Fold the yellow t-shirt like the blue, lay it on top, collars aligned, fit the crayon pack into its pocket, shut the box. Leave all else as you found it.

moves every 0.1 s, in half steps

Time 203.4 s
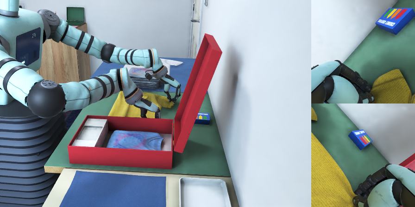C524 R498626478502600500600498493000t514535603i518546605m504545604e433574416 L520624535500600500400500507000t514466603i518455605m504459603e445590591

R497496500499500498500 L493488498500500497500
R494490499 L490476500
R493484501499500496500 L487468503499498496500
R493482501 L484466503501498494500
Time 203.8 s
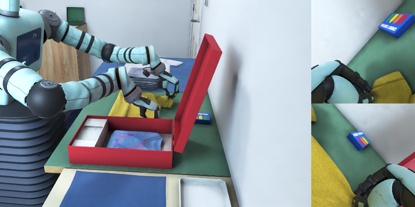C524 R497624477504600500600496493000t514535603i518546605m504545604e433573415 L518620535503600500400503506000t514466603i518455605m504459603e444590593

R493484501499500496500 L484468503501500494500
R493486501499500496500 L483470501499500496500
R493488501501500494500 L481474502499500496500
R493488501499500493500 L478476502501500494500
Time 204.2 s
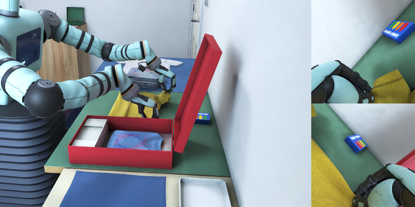C524 R496621477508600500599492493000t514535603i518546605m504545604e432572414 L514614536507600499400507506000t514466603i518455605m504459603e444589595

R492488499498500494500 L476474502501500494500
R490490500499500496500 L471474503499500496500
R491490502501500494500 L470478504498500494500
R491492502499500493500 L470482504499500493500
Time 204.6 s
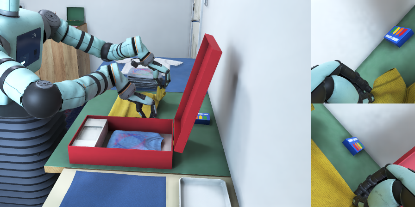C524 R495620477512599499599488493000t514535603i518546605m504545604e431572413 L509609536512599499401512506000t514466603i518455605m504459603e442590598

R488494502499500493500 L471488503501500494500
R488494502499500493500 L471490503501500494500
R488494502499500493500 L468490502499500493500
R487494500499500493500 L467490503499500493500
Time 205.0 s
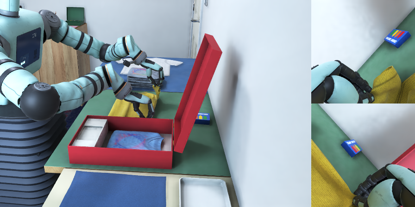C524 R493619478518598499598482494000t514535603i518546605m504545604e430573412 L502607537517598499402518506000t514466603i518455605m504459603e440592601

R486494501499500493500 L467492503499500493500
R486494501499500493500 L467494503499500493500
R486496501499500493500 L468496502501500494500e492504512
R490498500 L473496501499500496500
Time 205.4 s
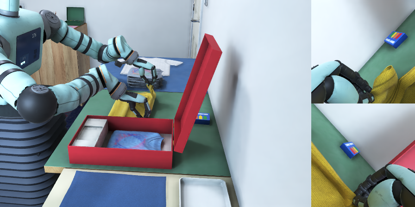C524 R490618478523597499597477494000t514535603i518546605m504545604e429575411 L496606537523597498403523506000t514466603i518455605m504459603e437594604

R493498501499500496500 L477496500
hold
R496498501 L496498501500500500500
hold
hold
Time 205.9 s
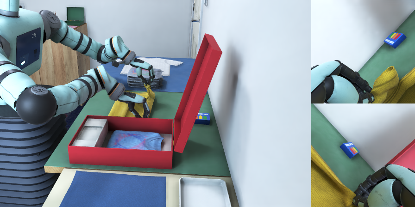C524 R490618478524597498597476494000t514535603i518546605m504545604e428575410 L494606537523597498403523506000t514466603i518455605m504459603e436595605

hold
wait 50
R496496501500500497500 L490498500500500497500
R493498501501500494500 L483500501
R490498500499500493500 L477502503501500494500
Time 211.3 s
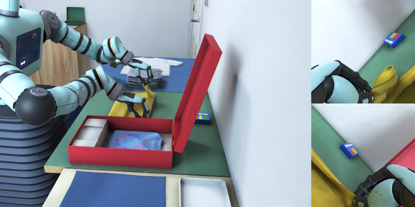C524 R489618478528596498596472494000t514535603i518546605m504545604e428576410 L491607538526597498404526506000t514466603i518455605m504459603e434597606

R487498500500500490500 L473504504499500493500
R486500501498500488500e496506498 L470506504499500493500
R486500501498500488500 L471504503499500493500
R487500500498500488500 L474506503499500493500
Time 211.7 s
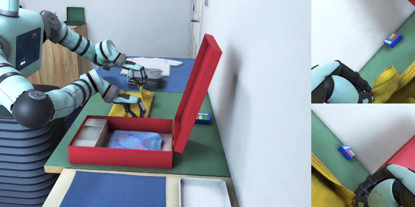C524 R487619478535594498593465494000t514535603i518546605m504545604e427578409 L486608538531595498405531506000t514466603i518455605m504459603e431599608

R486500501500500490500 L474510503499500493500
R487500503500500490500 L474510503499500493500
R488500502500500490500 L474510503499500493500
R488502502500500490500 L474512503501500494500
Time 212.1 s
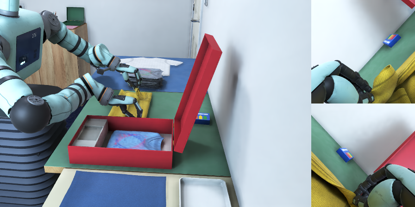C524 R485619478542591498591458494000t514535603i518546605m504545604e425581409 L480611539536593497407536506000t514466603i518455605m504458604e427602610

R487502500500500490500 L475512504501500494500e488506510
R487504500498500491500 L477512503499500493500e487504513
R489504499498500491500 L476516502501500494500e485508510
R490504500500500490500 L476516502501500494500
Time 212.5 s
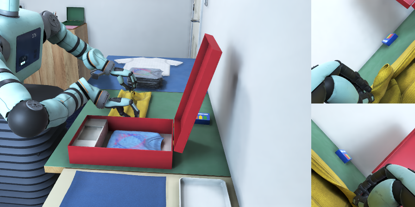C524 R483621478548588497587452494000t514535603i518546605m504545604e423584408 L476615539540591497409540506000t514466603i518455605m504458604e423604612

R490506500501500492500 L477516503498500494500
R492506499499500493500 L481514502499500496500
R494502499 L487510500500500497500m500507496
L492504499
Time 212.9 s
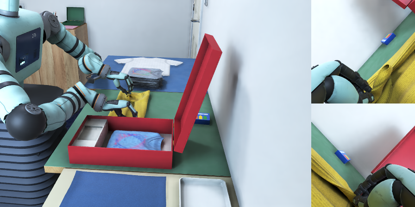C524 R481622478552586497585448494000t514535603i518546605m504545604e421586408 L472618539543590497410543506000t514466603i518455605m504459603e420606614

R497498500
hold
hold
hold
L498498501
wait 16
Rt502521490i498482492m499494497 Lt502477489i498517492m500504498
Rt500508496i499494496m499502499 L500496500499500498500t500492496i499505497m500495500
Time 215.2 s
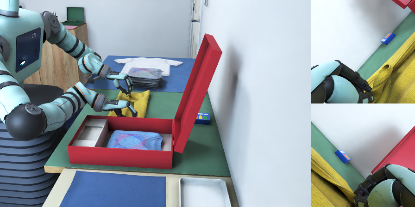C524 R481622478552586497585448494000t514535603i518546605m504545604e421586408 L472618539543590497410543506000t515466603i519455605m504459603e419606614

Rt499491501i499507500m499510501 Lt498510501i499490500m500488501
R497496503500500503500t499485502i500512500m500513502 L500496500t498516501i499485500m500485501
Rt499483503i500512501m500513502 L502496499t498519502i500484501m500484502
R497498500500500503500t499490501i500507500m500506500 Lt499511501i500491500m500490501
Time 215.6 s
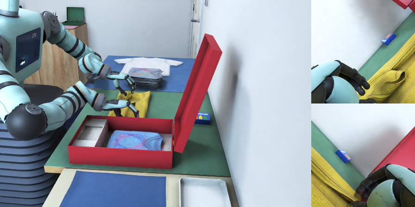C524 R481622478550586497586450494024t513522605i518558605m503558605e422586408 L473618539543590496410544506027t512481604i518440605m504442605e420606614

R497498500t500497500i500502500m500502500 L500498500i500498500
L498498501502498499500t501500500m500499500
L498496501t500499500
hold
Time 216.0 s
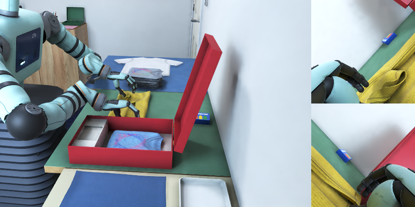C524 R481622478550587497587450494025t513520604i518558605m503558605e422586408 L473618539544590497410544505031t513482604i518439605m504439605e419606613

hold
hold
hold
R498490501500500503500 L500496500499500506500
R497484503501498507500 L502494499500500513500
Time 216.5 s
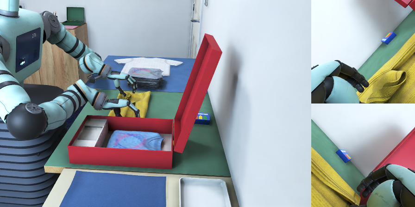C524 R481621478548588497587452495025t513521604i518558605m503558605e422586409 L473618539541591497409541505030t512482604i518439605m504439605e420606613

R495476504500496510500e509474495 L502492499501500520500e516494487
R495470504500494513500e513466494 L502490496501502527500
R497468503501494514500 L502490496503502529500
R497466503501496514500 L503490497503500529500
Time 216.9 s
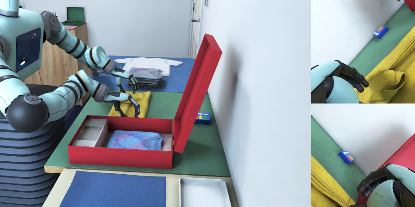C524 R480616479539592499592461498025t513521604i518558605m503558605e424580407 L474617539522598498403522506030t512482604i518439605m504439605e423606610

R495466504501494514500 L502490499503500529500
R497468503500494513500 L500490497503500529500
R497474503500496510500 L500490497502500524500
R497482503499498508500 L500492497501500517500
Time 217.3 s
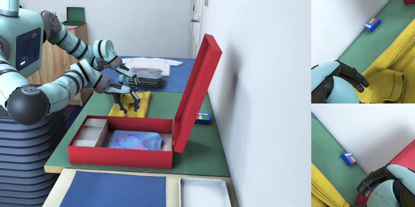C524 R479610480531595500595469501025t513521604i518558605m503558605e425574406 L474616538502600499400502506030t512482604i518439605m504439605e427605604

R498488501499498506500 L499494498
hold
L497496500500500500500
hold
hold
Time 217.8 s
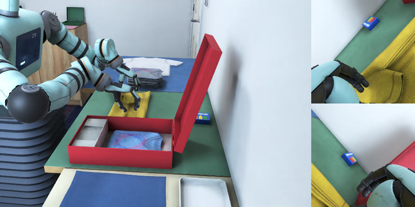C524 R480609480529596500596471502025t513521604i518558605m503558605e426572406 L474616538500600499400500506030t512482604i518439605m504439605e429605603

L494500499502500506500t500504500i500496500m500496500
L489502499502500512500t500510500i500491500m500491500
L485502497500500513500t500515500i500486500m500486500
L485504497501500514500t500517500i500484500m500484500
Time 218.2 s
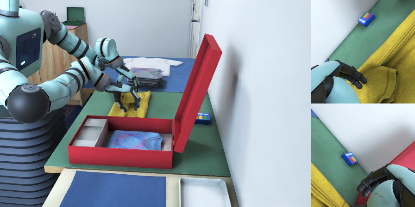C524 R480610480529596500596471502025t513521604i518558605m503558605e426572406 L471617537492600500401492506052t512493605i518428606m504428605e429605602

L486504498503500513500
L488502497502500512500
L490500498501500507500
hold
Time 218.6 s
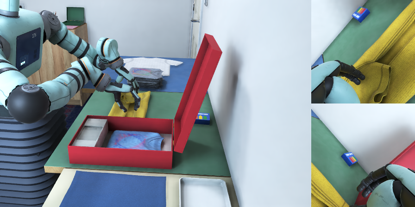C524 R480610480529596500596471502025t513521604i518558605m503558605e426572406 L469618537485599501401485506070t512502605i518420605m504419605e431603602

hold
hold
R494494502500494503500t500497500i500503500m500503500 L503484503499506498500t500495500i500505500m500506500
R491490505499488506500 L507470505499512496500t500489500i500511500m500511500
R486484511500482510500 L512460508499518493500t500489500i500511500m500512500
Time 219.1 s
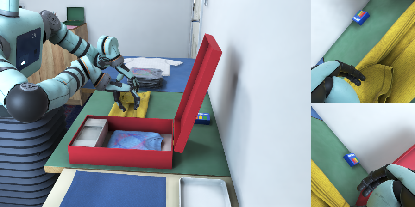C524 R479609480527596501596473506029t513519604i518560605m503560605e425571405 L470615537486599501402486511060t512498605i518425606m504425605e432602603

R481484515500478513500 L516454510499524493500t500489500i500511500m500512500
R481486515499476511500 L518462513498526494500t500489500i500510500m500507500
R483486517498474510500e498474491 L517476515496526495500i500505500m500505500
R482488519498474507500e500478497 L520484515496528495500t500497500i500504500m500504500
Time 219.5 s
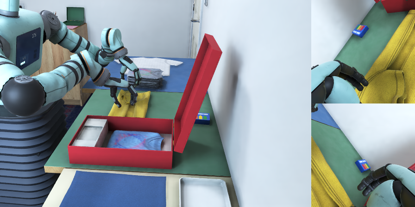C524 R475606483519598504595481524031t513518604i518561605m503561605e425565403 L475608540491600502405491530036t512485605i518437606m504436605e432600605

R483490524498474504500 L523488515499528496500t500501500m500501500
R484492528498474504500 L521490517499528496500t501496499i500505499m500502499e490510500
R485490530497474505500 L522490518497530497500t500498500i500501500m500501500e492510499
R486490534497474505500 L522490518499530498500t500496500i500502500m500502500
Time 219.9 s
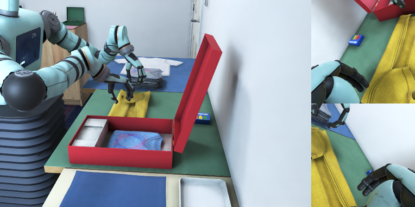C524 R471605489514599505589485543031t513518604i518561605m503561605e426563404 L480606544494600502414493550030t513482604i518441605m504438605e429602606

R486492537498474504500 L524490517497528497500t499500500i500498500m500500501
R487492538498474504500 L523490515497528497500t500501500
R488494543497474505500 L521492517497528497500t500501500
R491494543498474504500 L519494518497528497500
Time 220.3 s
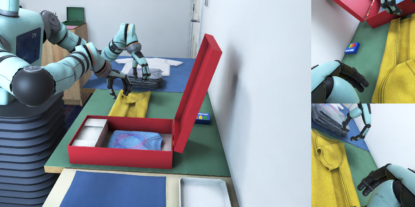C524 R468604499509599505577490563031t513518604i518561605m503561605e431561410 L486604548496600501429496570031t512482604i518439605m504438606e429601607

R489494544498474504500 L517494517500528497500m500500499
R491492546498474504500 L515494516499530496500e507498492
R491492546498474504500 L514494514497530497500e505500491
R491496546497474505500 L510494512499528498500e508496494
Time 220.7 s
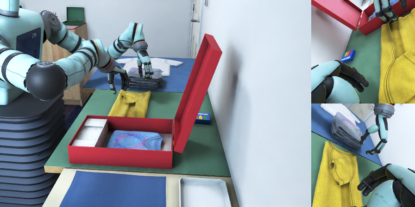C524 R467603508505600505565493575031t513518604i518561605m503561605e435561415 L490604551498600501445498583031t512482604i518439605m504439605e430601607

R492498547497474505500 L507496512499528498500
R493496552498474504500 L504498512499528498500
R494498556498472501500 L503498510499526498500
R494500563498472501500 L503502510502526499500
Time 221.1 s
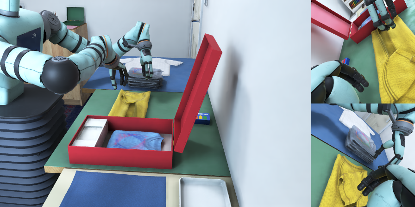C524 R465603520502600503548497588031t513518604i518561605m503561605e441560425 L491604554499600500464500593031t512482604i518439605m504439605e432599607

R495500568498474501500 L503504510502526499500
R499502570500474500500 L502506509500526500500
R502504573500474500500 L501506507500528500500
R502504570497474500500 L499508506500528500500
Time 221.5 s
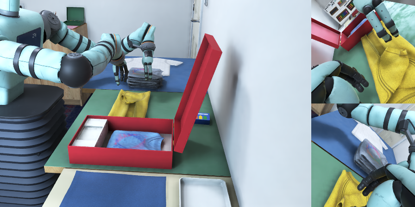C524 R465604536500600501529499596031t513518604i518561605m503561605e446562440 L492606556499600500484500599031t512482604i518439605m504439605e434597606

R501508566497474500500 L499510506500526500500e509498485
R502510563500476500500 L500512503500522500500
R502514557500480500500 L497516500502520499500
R503530549500486500500 L496526498502514499500
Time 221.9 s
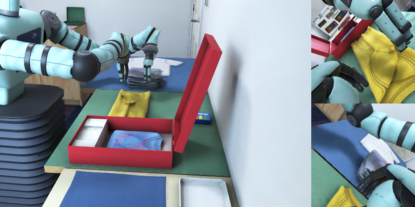C524 R466608550499600499511501599031t513518604i518561605m503561605e447564456 L492610557500600500502500600031t512482604i518439605m504439605e435597604

R503546542502494499500 L497534497500508500500
R501544530502498499500 L499530498
R501532520500498497500 L497520500
R499516508 L494508499
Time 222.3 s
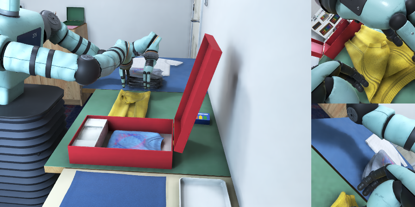C524 R467617558499600499507501600031t513518604i518561605m503561605e446570465 L492617557499600500506500600031t512482604i518439605m504439605e433600603

L496500498
R497498497
hold
hold
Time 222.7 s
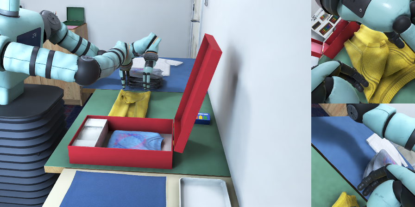C524 R467618558500600499507501600031t513518604i518561605m503561605e445571465 L492617557499600500506500600031t512482604i518439605m504439605e433600603

L497496500500502500500
hold
hold
hold
R497500497t500496500i500503500m500503500 L497500497t500504500i500497500m500497500
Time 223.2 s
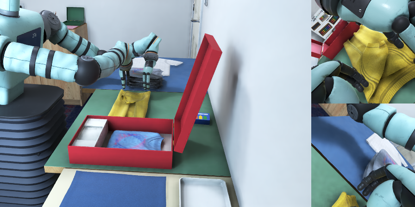C524 R467618558500600499507501600031t513518604i518561605m503561605e445571465 L492617557499600500507500600031t512482604i518439605m504438605e433600603

R498504494 L498502494
R498508494i500503500 L497506493i500497500
R495512494 L497510493502498499500
R494514492 L497512490
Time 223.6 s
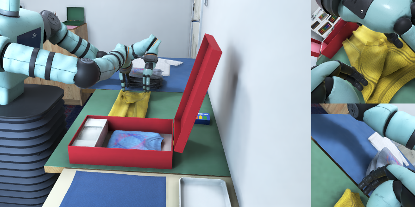C524 R467621557500600499507501600038t513514604i518565605m503564605e445572464 L492620555500600501506499600038t512486604i518435605m504436605e432602602

R495512494 L497510490
R496508495 L497508493
R497504497 L497504497
L497500497
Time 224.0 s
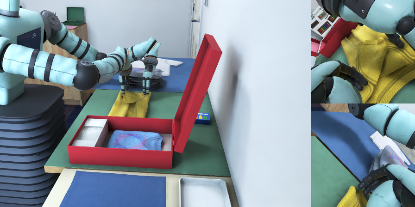C524 R466623556500600499507501600038t513514604i518565605m503564605e445574464 L492622554500600501506499600038t512486604i518435605m504436605e432603600

R499498498 Le501504489
hold
hold
hold
R496498498 L497498500
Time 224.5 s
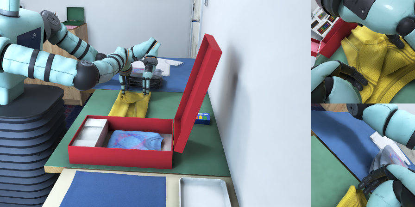C524 R467623556500600499507501600038t513514604i518565605m503564605e445574464 L492622554500600501506499600038t512486604i518435605m504436605e432604599

R496500498 L497500500
R497502497 L499500498
R499502498 L499502498
R499502498 L499502498
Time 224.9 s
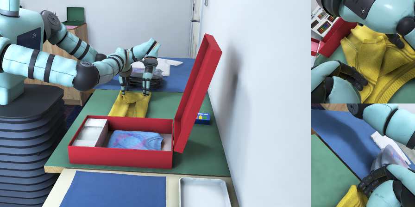C524 R467624556500600499507501600038t513514604i518565605m503564605e445575464 L492623554500600501506499600038t512486604i518435605m504436605e431604599

R497502497 L497502500
R497502497 L497502500
R497502500 L499502498m500499501
R497504500 L499502498
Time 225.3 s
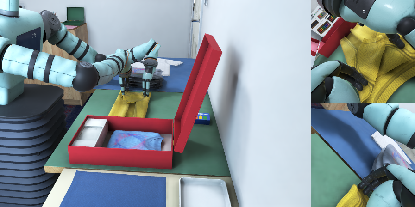C524 R466625556500600499507501600038t512514604i518565605m503564605e444575464 L492624554500600500506500600038t512486604i518436605m504436605e431604599

hold
Rm500501500
L499502498
hold
Rt501500501
hold
Rm501501500 Li500499501
Lm499498501
Rt501505500i500495500m500496500 Lt500495500i500504500m500504500
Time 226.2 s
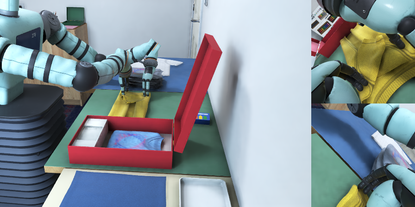C524 R466625556500600499507501600038t512514605i518565605m504565605e444575464 L492624554500600500506500600038t512486604i517436606m503436605e431604599

Li500506500m500505500
Rt501506500i500495500m500495500 Lt500495500m500505500
Rt500506500i500495500m500495500 Lt500496500i500506500m500505500
Ri500496500m500495500 Lt500496500i500505500m500505500
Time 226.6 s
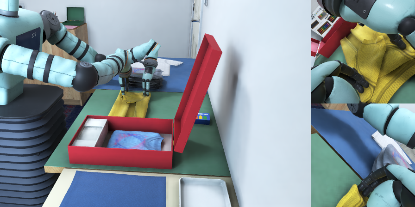C524 R466625556500600499507501600030t512516605i518558605m504559605e444575464 L492624554500600500506500600027t513481605i517441606m503441605e431604599

Rt500504499i500497500m500496500 L498504504t500498500i500503500m500501500
R500502500t501513497i500494498m500497499 Lt501486496i500511497m500505498
Rt502524493i499487496m500494498 Lt502476492i500518494m500509497
Rt503528491i499485495m500493497
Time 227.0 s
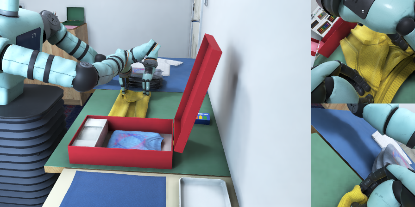C524 R466625556500600499507501600008t513530602i517548603m504554604e444576464 L492624554500600500506500600000t514464600i518454602m504448603e431605599

Rt502518494i499490497 L498500501t501490497i500508498
Rt501508498i500495499 Lt500501501i500501501m500501501
Rt501502500i500497500m500499501 Lt500505502i500500501
R499500498t502511496i500491497m500495499 Lt501495498i499506498m500503500
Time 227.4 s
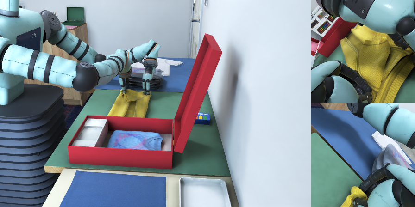C524 R466625556500600499507501600004t513533602i517548604m503552604e444576464 L492624554500600501506499600000t513464601i518454603m503451603e431605599

R499502498t503520491i500485494m500492498 L499502498t503483492i499513495m500507498
Rt503521490i499485493m500491497 Lt503482491i499513494
Rt503521490i498485493 Lt503484492i499513494m500506498
R499502498i498484493m501492498 L498502501t504485493i499514494
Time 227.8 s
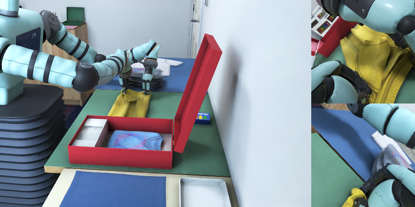C524 R466626556500600499507501600000t510535602i515547604m503548603e444576464 L492625554500600501506499600000t511459599i517456603m503455602e431605599

R499504498t505521490i502483493 Lm501505499
Rm501492497 Lt505485492i500515493
Rt505522489i501482492 L500504500t506483491m501506498
Rt505523489m500491497 Li501516492
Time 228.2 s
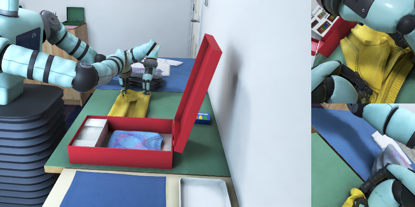C524 R466626556500600499507501600000t511535602i516547605m503548604e444576464 L492625554500600501506499600000t511459600i518458603m504456603e431605599

R499498498 L499498498t502507504i500497502m499499502
Rt505523488i500482491m501491496 Lt501505504i500499502m499501502
Rt505524488i500481491m501491496 Li500500502m500502502
Lt501500502i500502501m500503501
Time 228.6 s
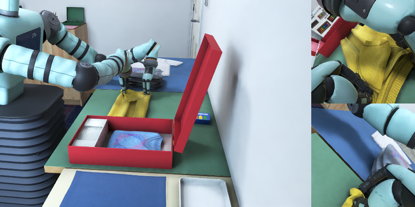C524 R466625556500600499507501600000t512535602i517547605m503547604e444576464 L492624554500600501506499600000t511464604i518458605m504457605e431604599

R499500498 Lt501498501i500504499m500504500
Ri499480490 Lt501497501m500505500
Rt505525487 L498502501t502494499i500502499m500502499
Rm502491495 Lt503485494i498510496m501505497
